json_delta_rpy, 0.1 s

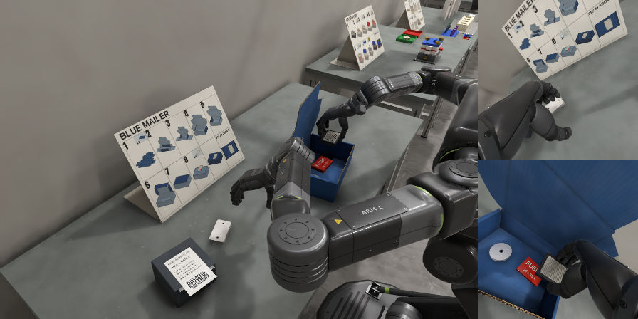R 427 -182 901, 0 0 -100, 99 17 0, 49, tips 15 14 125, 21 78 125, 3 78 125, -12 78 121, -28 74 109. L 462 245 887, -1 0 -100, -97 -25 1, 69, tips 15 -5 124, 21 -89 125, 4 -89 125, -13 -89 122, -28 -91 109. Base. Camera 80 826 1550, 48 -64 -60, -80 -61 1

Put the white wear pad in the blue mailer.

{"right": {"position": {"x": 1.2, "y": 8.6, "z": -8.6}, "grip": 0.35}, "left": {"position": {"x": 9.8, "y": 12.1, "z": -4.3}, "rotation": {"roll": -0.2, "pitch": 0.0, "yaw": 1.2}}}
